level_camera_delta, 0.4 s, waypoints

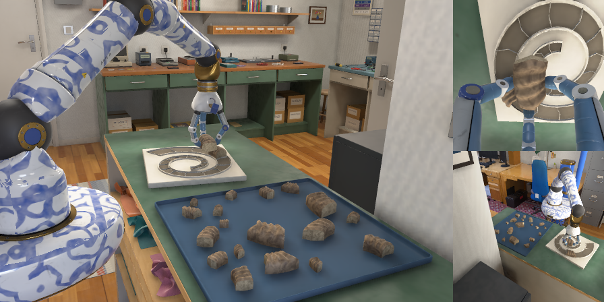R -53 358 1170, -1 100 0, -97 -1 23, 45, tips 0 -31 146, 29 17 146, -24 15 146. Base. Camera 441, 1 32 95, 100 -2 0

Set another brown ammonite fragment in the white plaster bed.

R475499571500447499485t500508497i487491495m508497498 B500500500
